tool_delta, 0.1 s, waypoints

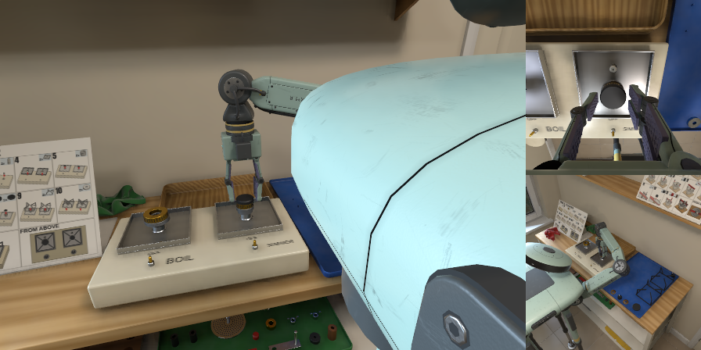R -56 304 620, 0 100 -1, 98 0 20, 50. Base. Camera 443, -1 39 92, 100 4 0

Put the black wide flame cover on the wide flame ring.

R487547475500501499516 B500500500
